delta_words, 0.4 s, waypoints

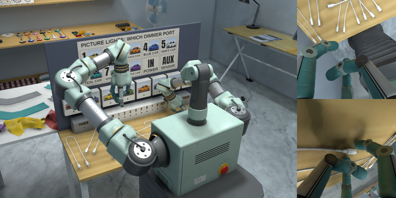R 214 915 1515, 53 85 7, 84 -53 12, 38, tips 0 28 102, 23 14 146, -23 13 147. L -116 638 1178, 0 100 0, 86 0 51, 38, tips 0 -28 102, 23 -13 147, -23 -13 146. Base. Camera 924, 0 47 88, 100 0 0

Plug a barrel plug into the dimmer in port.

R right 0 ccw 1 close 12t500500499i491494500m510495501 L away 1 open 1t500500500i501500500m500500500
